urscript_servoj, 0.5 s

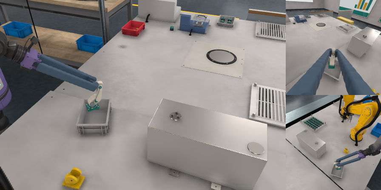R joints 16 37 139 119 49 5, 700 90 248, 57 52 -63, 67 -74 0, 18. Torso joints 205. Camera 1256 -675 912, -28 73 -63, 93 37 0
servoj([0.2793, 0.6391, 2.4303, 2.0713, 0.8527, 0.0811])
rq_move(231)
set_torso([0.205])

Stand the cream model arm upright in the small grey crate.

servoj([0.2871, 0.8032, 2.4272, 2.1741, 0.9386, -0.0934])
rq_move(255)
